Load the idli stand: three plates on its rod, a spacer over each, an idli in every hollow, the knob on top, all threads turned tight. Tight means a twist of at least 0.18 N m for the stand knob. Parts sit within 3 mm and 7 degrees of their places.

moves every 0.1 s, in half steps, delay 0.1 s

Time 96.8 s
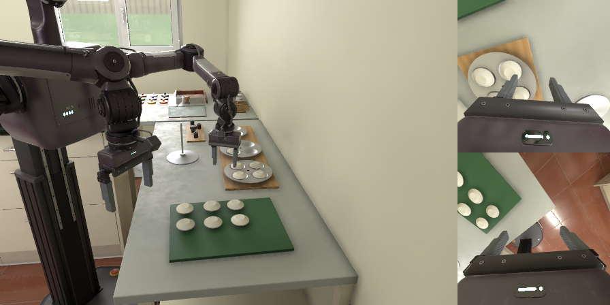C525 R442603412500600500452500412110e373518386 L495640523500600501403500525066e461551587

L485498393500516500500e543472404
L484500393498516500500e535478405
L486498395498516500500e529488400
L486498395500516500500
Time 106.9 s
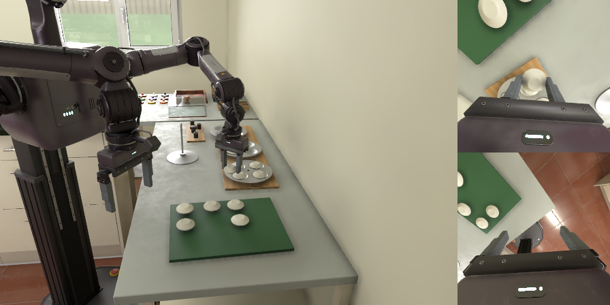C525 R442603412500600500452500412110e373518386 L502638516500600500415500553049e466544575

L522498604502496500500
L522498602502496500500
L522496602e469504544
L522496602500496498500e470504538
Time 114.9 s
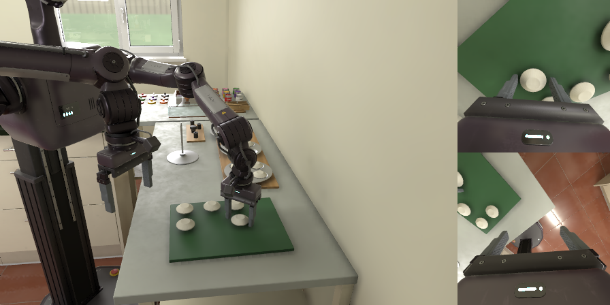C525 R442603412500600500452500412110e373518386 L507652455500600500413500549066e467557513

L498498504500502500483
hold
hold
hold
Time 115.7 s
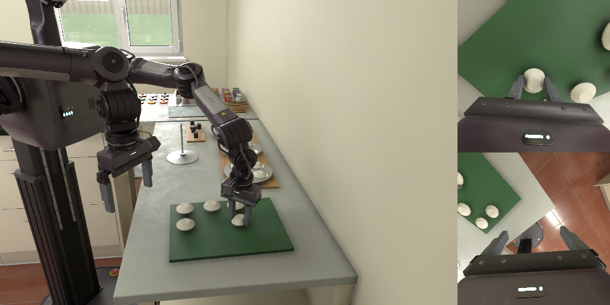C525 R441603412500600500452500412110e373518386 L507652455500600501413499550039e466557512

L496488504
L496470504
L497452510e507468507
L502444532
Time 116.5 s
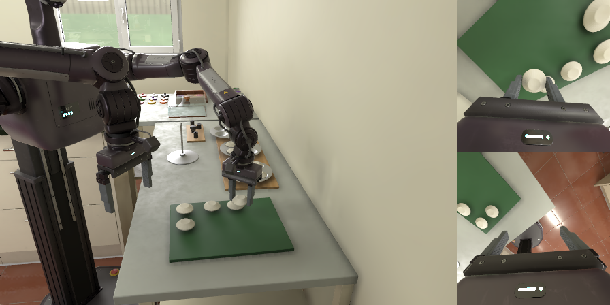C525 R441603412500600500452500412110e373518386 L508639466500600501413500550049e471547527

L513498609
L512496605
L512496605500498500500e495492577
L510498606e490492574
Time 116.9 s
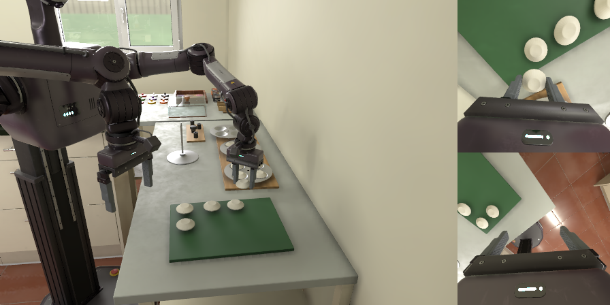C525 R442603412500600500452500412110e373518386 L512639490500600500413500550049e473546549

L510496606500500500500
L510496606
L512496605
L512498605
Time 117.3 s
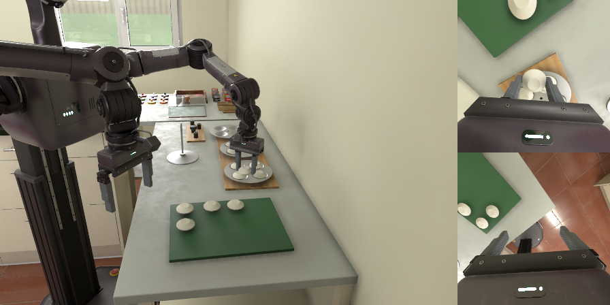C525 R442603412500600500452500412110e373518386 L515638513500600500413500549049e470544567

L512498605
L510496604e476500549
L510496604e475496543
L512496603e476504539
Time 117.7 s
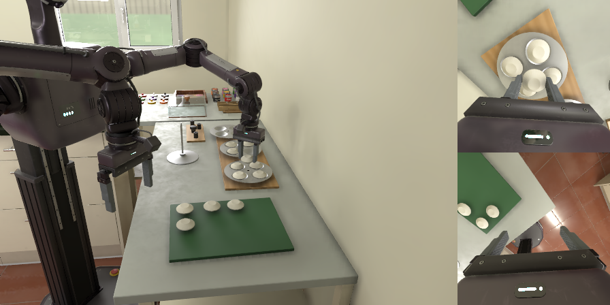C525 R442603412500600500452500412110e373518386 L518638536500600500413500549049e464545581

L512496603e478508535
L512496603
L510496604
L509498598
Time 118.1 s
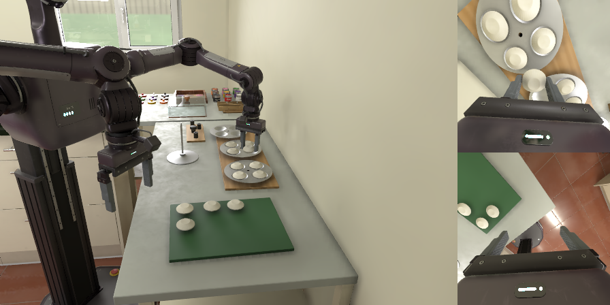C525 R442603412500600500452500412110e373518386 L521638559500600500413500549049e458546591

L510504587
L505518560
L501528530
L499524510
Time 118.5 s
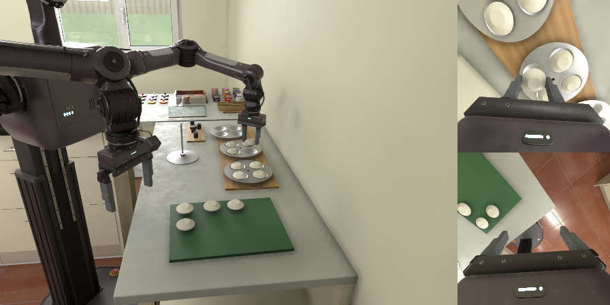C525 R442603412500600500452500412110e373518386 L523640578500600500413500549049e455548595

L498512500
hold
hold
hold
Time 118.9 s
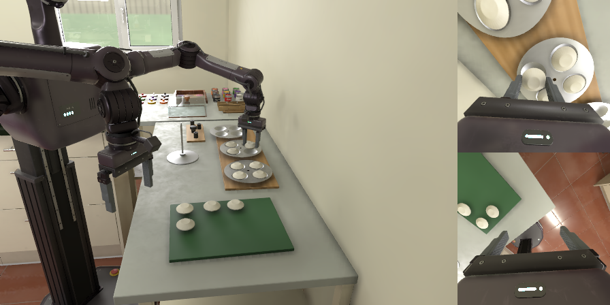C525 R442603412500600500452500412110e373518386 L524644579500600500413500549049e455549594

hold
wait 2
L496496496
L495496495
hold
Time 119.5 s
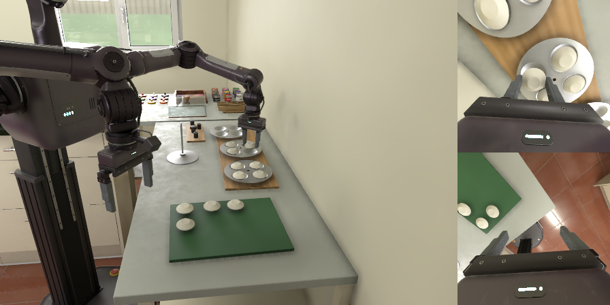C525 R442603412500600500452500412110e373518386 L524644579500600500413500549049e455549594

hold
L498502500
L498508500
L496518500
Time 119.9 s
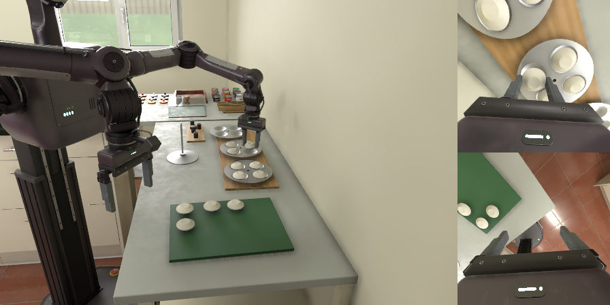C525 R442603412500600500452500412110e373518386 L524644579500600500413500549049e455549594

L496524500
L496520500
L496510500500500498514
L496502498e503508494
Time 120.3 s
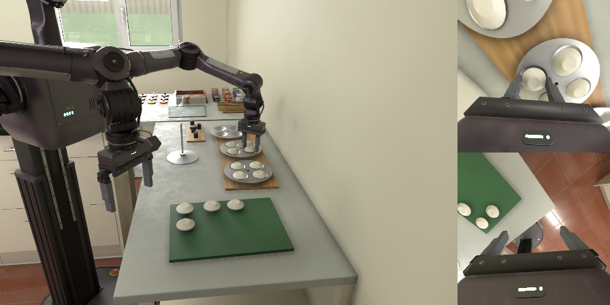C525 R442603412500600500452500412110e373518386 L524649579500600500413500549049e456551593

L498498498500500500500e507508491
hold
hold
L496498500
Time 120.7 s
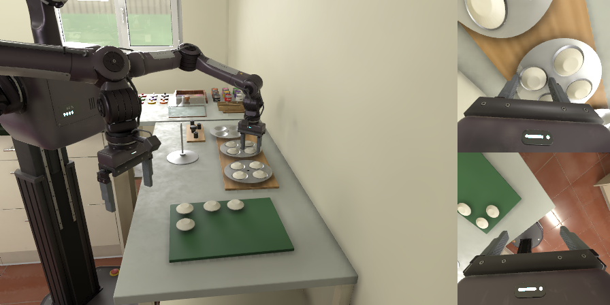C525 R442603412500600500452500412110e373518386 L524649579500600500413500549063e456552593

hold
L496494500
L496486498
L496468496
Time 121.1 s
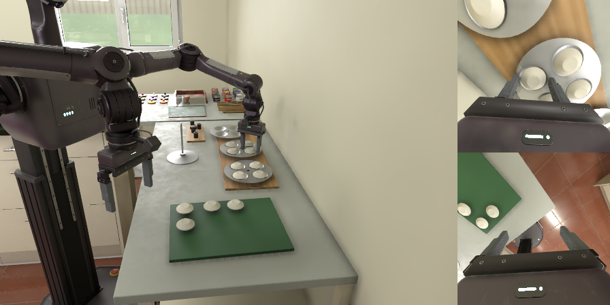C525 R442603412500600500452500412110e373518386 L524649579500600500413500549063e456552594

L497452488
L491454461
L484466431
L479480410500502500500
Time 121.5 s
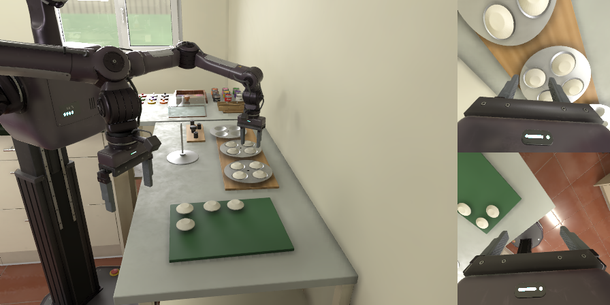C525 R442603412500600500452500412110e373518386 L523640573500600500413500549063e455550595

L478492398
L478500394500502500500
L476502394500502500503e533490454
L476500394500502500500
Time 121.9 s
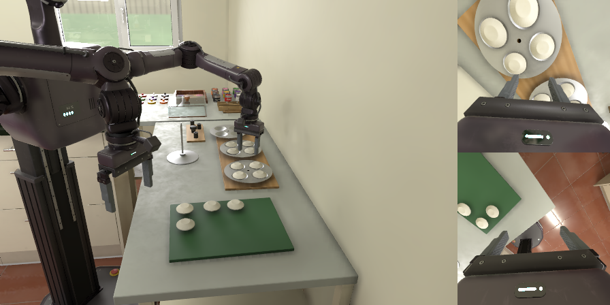C525 R442603412500600500452500412110e373518386 L519639551500600500414500550063e458549591

L478498396500502500500
L478500396
L478500394498502500500
L478500394498504500500
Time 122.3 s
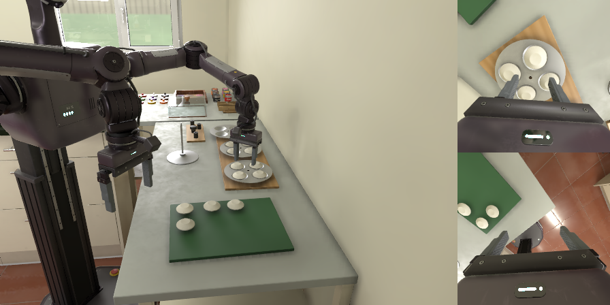C525 R442603412500600500452500412110e373518386 L514640528500600501414500551063e465548580

L478500394
L478500394500502500500e527494418
L476500396e522490415
L478498396500502498500e518496411
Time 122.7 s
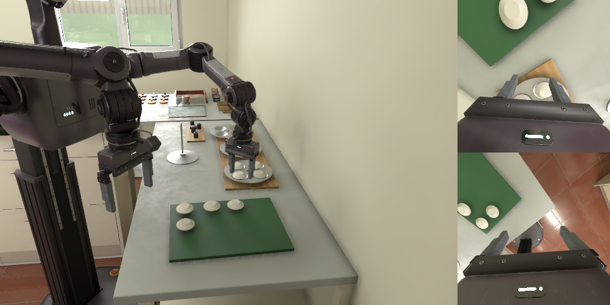C525 R442603412500600500452500412110e373518386 L510640505500600501415499553066e471547565

L478500396e513504408
L478502400500502500500e507504409
L481504410
L487516437500502500500
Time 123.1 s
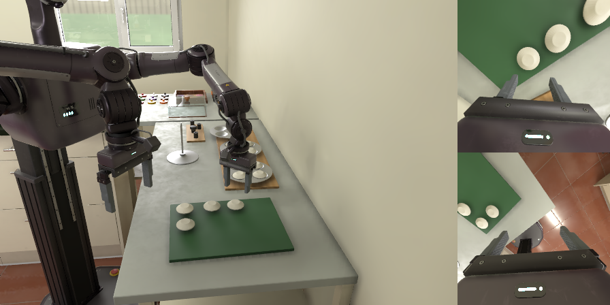C525 R442603412500600500452500412110e373518386 L505641482500600501416500554066e473547547

L490528467
L495524491
L498512500
L500504504
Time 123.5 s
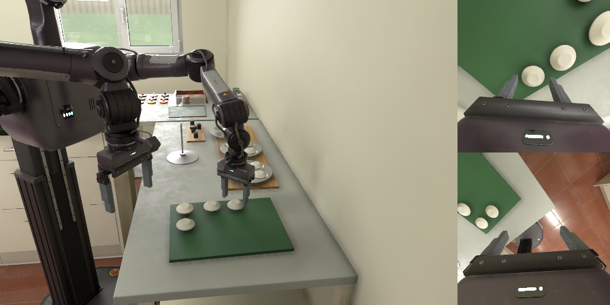C525 R442603412500600500452500412110e373518386 L504646475500600501416499555066e473550537

hold
hold
hold
hold
hold
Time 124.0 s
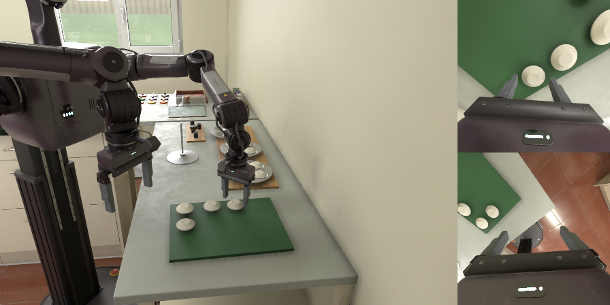C525 R442603412500600500452500412110e373518386 L504646475500600501416500555066e473550537

L498498504
hold
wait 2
L498504502
L498510502
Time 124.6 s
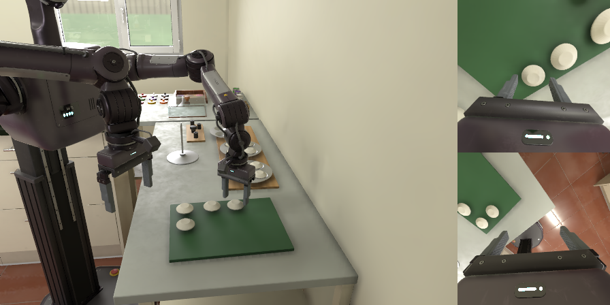C525 R442603412500600500452500412110e373518386 L504646476500600501416500555066e473550538

L496520502
L498526502
L498522502
L498512500
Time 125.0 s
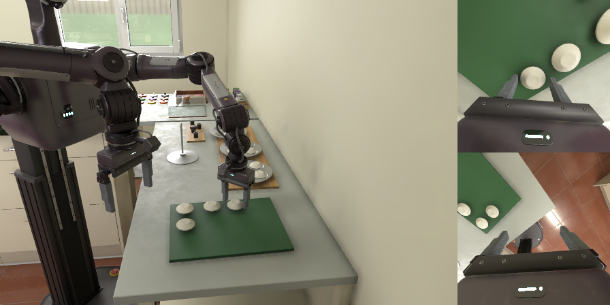C525 R442603412500600500452500412110e373518386 L504650476500600501416499555066e473553537

hold
hold
L496498502500500500483
hold
hold
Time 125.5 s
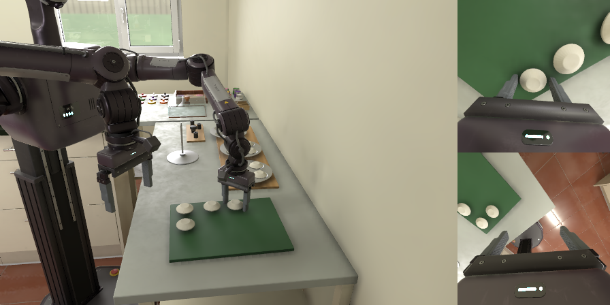C525 R442603412500600500452500412110e373518386 L504652476500600501416500555066e473553537

hold
L498498500
L498494500
L498486502
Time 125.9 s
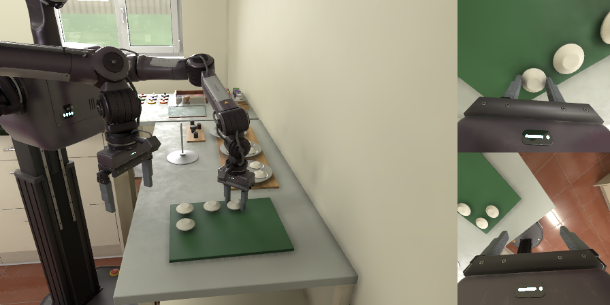C525 R442603412500600500452500412110e373518386 L504652476500600501416499555049e473553537

L498466504
L499448510
L500446536500494500500e500466536
L500454566500488500500e499460557
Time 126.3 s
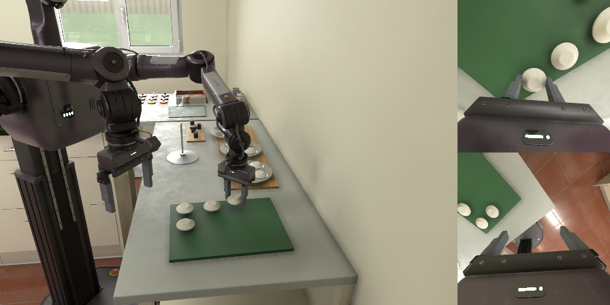C525 R442603412500600500452500412110e373518386 L505646477500600501416500555049e474550539

L501472593500484500500e495472579
L500488607500482500500e490488590
L501498613500482500500e485498592
L503498612500482500500
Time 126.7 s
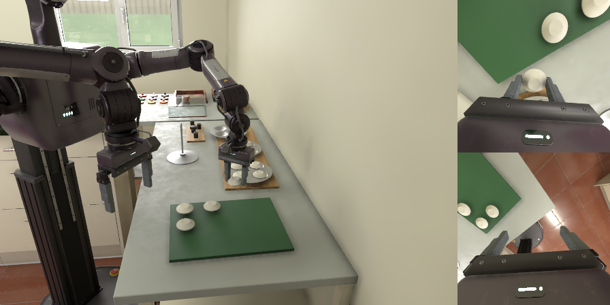C525 R441603412500600500452500412110e373518386 L505639495500600500411500545049e472544556

L503498610500482500500
L503496608500482500500
L501496611500482500500
L501498611502482500500
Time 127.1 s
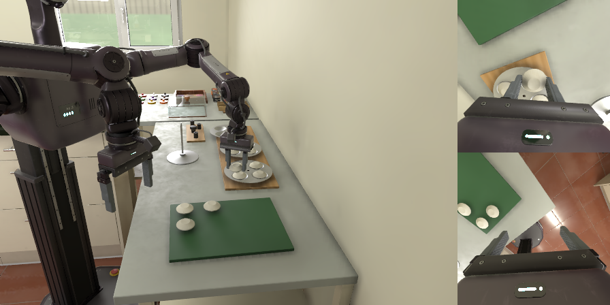C525 R442603412500600500452500412110e373518386 L506639519500600500405501532049e466545577

L501498611502482500500
L501496609500482500500e458506557
L503496608500482500500
L503496608500482500500
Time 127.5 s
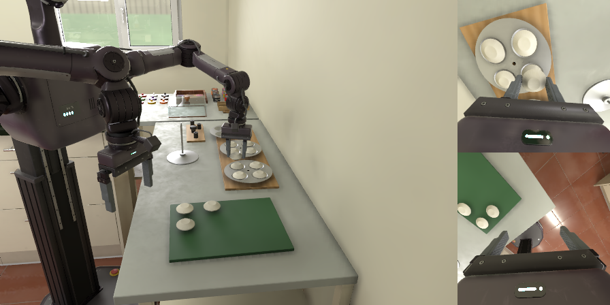C525 R442603412500600500452500412110e373518386 L507639544500600500402500519049e456548593

L501498609502482500500
L503496608502482500500
L503496608502482500500
L501496609500482500500
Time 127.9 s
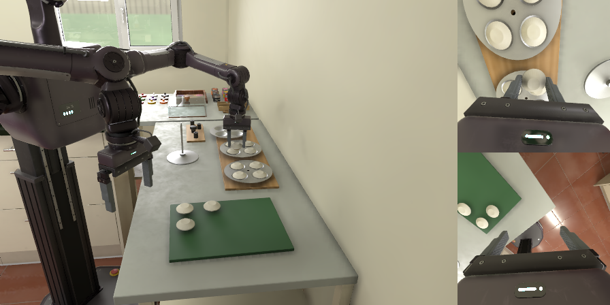C525 R442603412500600500452500412110e373518386 L508638568500600500400500505049e446551603

L501496609500482500500
L501496609502480500500
L501496609502482500500
L503496608500482500500
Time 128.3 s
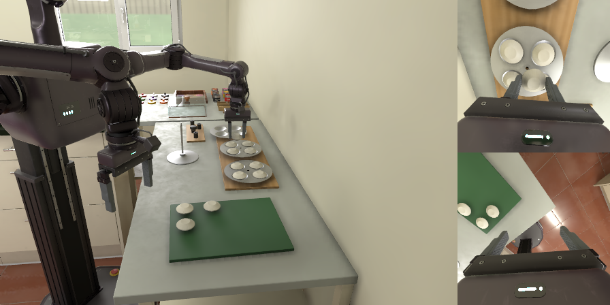C525 R442603412500600500452500412110e373518386 L509638592500600500400500491049e439554608

L503496608500482500500
L502496606502482498500
L500498603502482498500
L501502595502484500500
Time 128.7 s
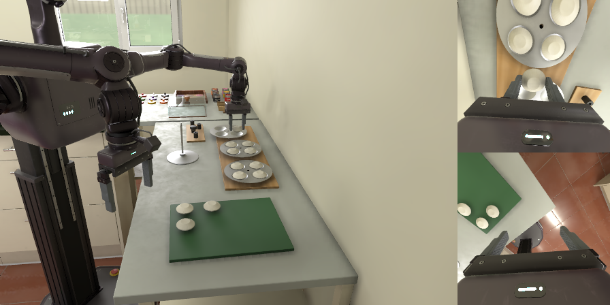C525 R442603412500600500452500412110e373518386 L510638616500600500403500477049e438555609

L499516564502490500500
L500528534502494500500
L498524514
L496512502
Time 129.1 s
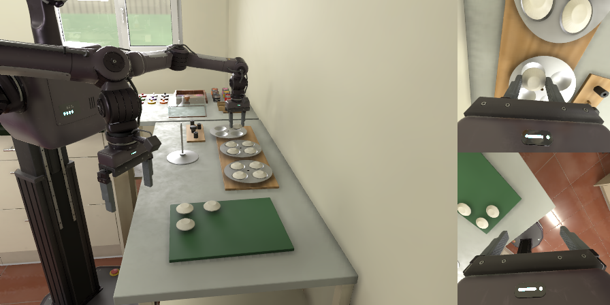C525 R442603412500600500452500412110e373518386 L510642632500600500405500469049e443554605

L496504496
hold
hold
hold
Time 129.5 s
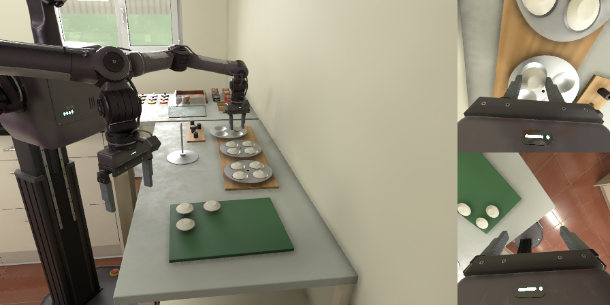C525 R442603412500600500452500412110e373518386 L510644632500600500405500469049e444555605

hold
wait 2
L496496496
hold
L496496496
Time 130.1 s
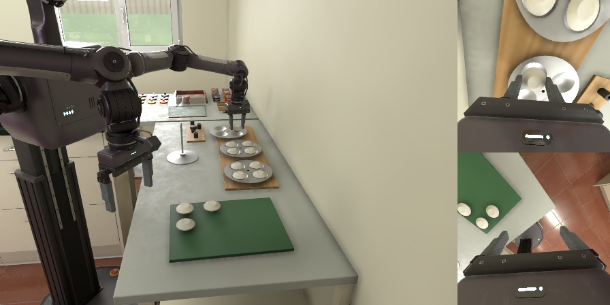C525 R442603412500600500452500412110e373518386 L510644632500600500405500469049e444555605

hold
hold
hold
L496502498
L496508500
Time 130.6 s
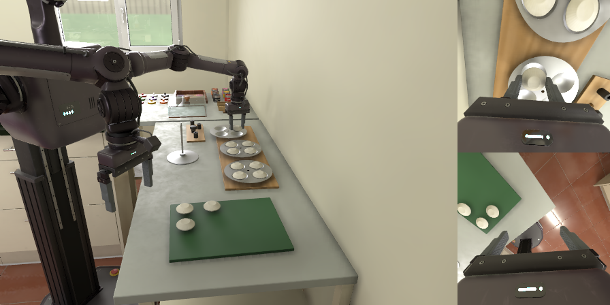C525 R442603412500600500452500412110e373518386 L510644631500600500405500469049e444555605

L496516500
L496522500
L496518498
L496510498500500500514
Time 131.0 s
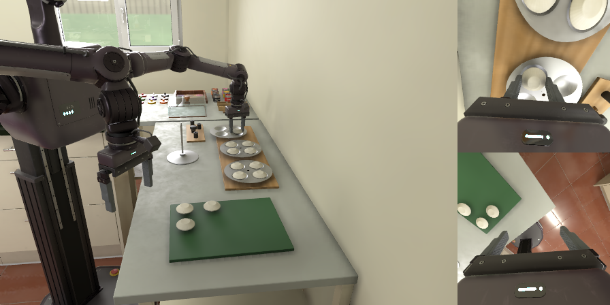C525 R442603412500600500452500412110e373518386 L510648632500600500405500469049e444555604

hold
hold
hold
hold
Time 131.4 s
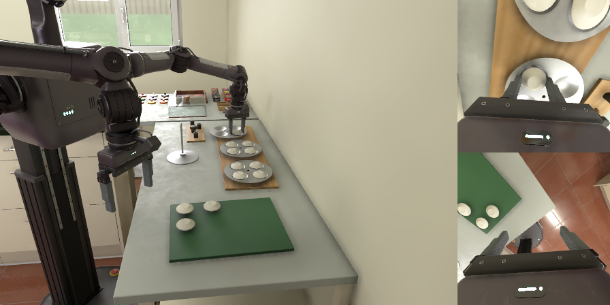C525 R442603412500600500452500412110e373518386 L510649632500600500405500469058e445556604

hold
hold
R496500496500498498500 L496494498
R493500495500494496500e494492503 L496486498
R488502487499488492500 L496468496
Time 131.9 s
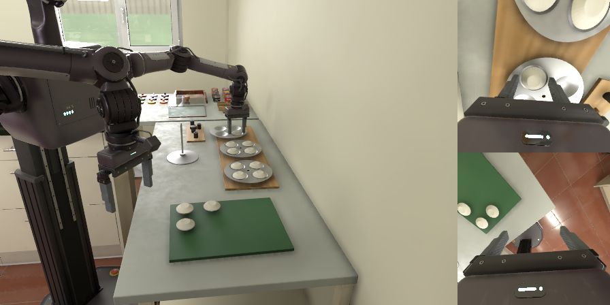C525 R441603412500600500453500412110e373518386 L510649632500600500405500469063e445555604

R483504478499482490500 L495452489500502498500
R478506470498476486500 L487454461500506500500
R476506467498472482500 L478464432500512500500
R476506467498470482500 L475480410500516500500
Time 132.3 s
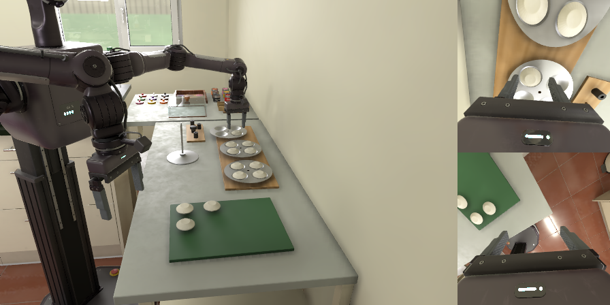C525 R438604407509600499468502405110e365519382 L509640626500600500404500472063e440555607

R476506469498470482500 L474492398500516500500
R478506468498470482500 L474500394500518500500
R478506468498470484500 L472500395500518500500
R478508468498470484500 L472500395498518500500
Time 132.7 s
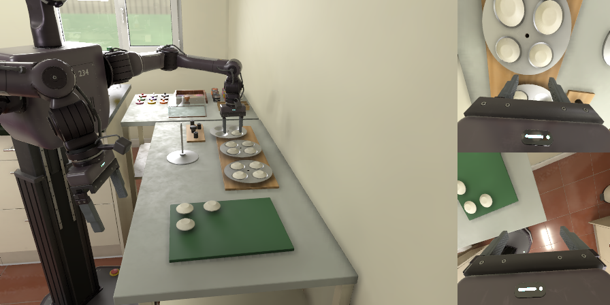C525 R434606400522597502491504401110e350525377 L503639604500600501401501485063e432556612

R476506469498470482500 L474500394498518500500
R476506469498470482500 L474500396498518502500
R476506471498470482500e437560493 L472500397500518502500
R479506474498474484500e443560497 L472500395500518500500
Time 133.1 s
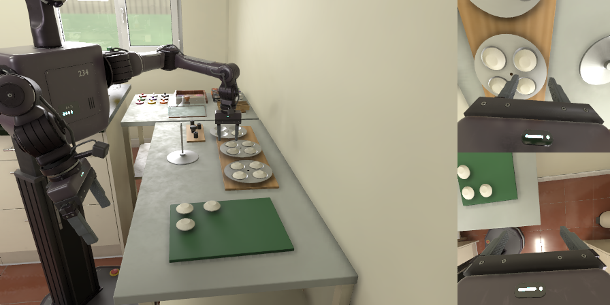C525 R429607393534594507514502401110e335534374 L498639581500600501400500498063e433556612

R481506476499480488500 L474500394498518500500
R488502485499486492500 L474500396498518500500
R493500493500492496500 L474500398500518500503
Re498502500 L474500398500518500500e552484462
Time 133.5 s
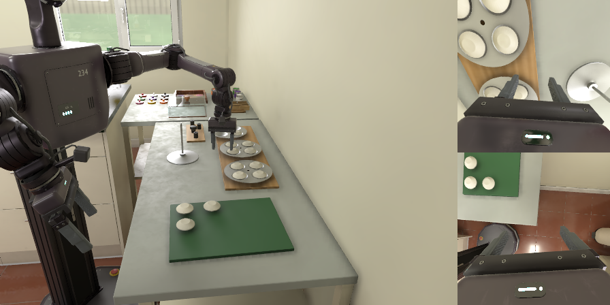C525 R426608389540591512528500404110e325544374 L492640558500600501401500512063e440554608

L474498396498518500500e555480453
L474498396498518500500e558482447
L472500397500518500503e560482441
L474500396500518500500
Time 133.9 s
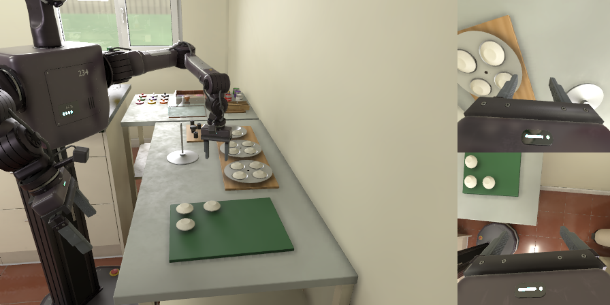C525 R426609389540591512529500404110e324545374 L487640535500600501403500525066e451551598

L474500398498518500500
L472500397498518500500
L474500396500518500500e550478410
L474500398500518500500e544472396
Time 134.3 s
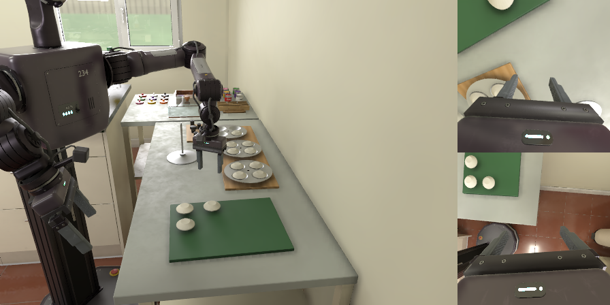C525 R426609389540591512528500404110e324545374 L481640512500600501408500538066e463548582

L474498398500518500500e536482397
L474500398498518500500e527494402
L474500398498518500500e520502399
L474498398498518500500e512500396
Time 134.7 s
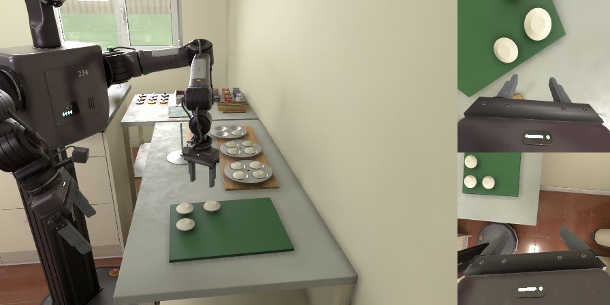C525 R426609389540591512528500404110e324545374 L476641490500600501414500551066e472544560

L474500398498518500500
L474500400500518500500
L474498400500518500500
L475502404498518500500
